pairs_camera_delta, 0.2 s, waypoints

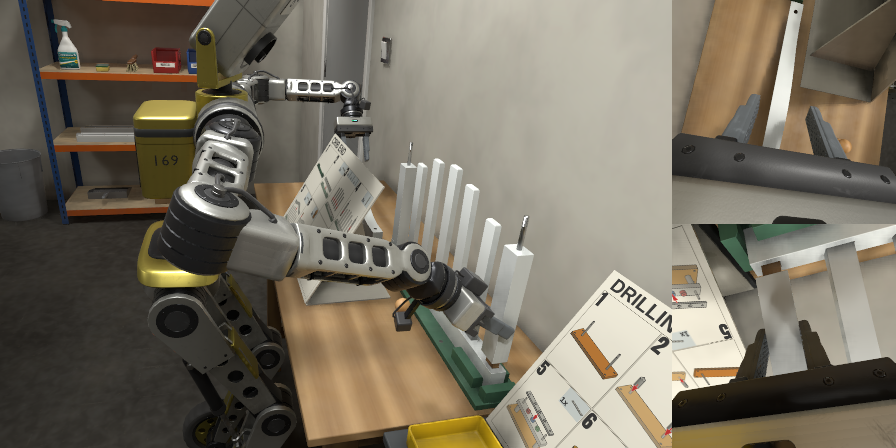R 258 157 771, 78 46 42, -23 -42 88, 35. L 61 -201 1455, 9 98 -17, -97 5 -23, 56. Base. Camera 588, 5 -91 -41

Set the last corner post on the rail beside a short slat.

R: position x=+1 y=+2 z=+0 rotation rx=-0.1 ry=+0.0 rz=+0.1 grip=-10 | L: position x=+0 y=+0 z=+0 | base forward=+0 left=+0 turn_left=+0.0
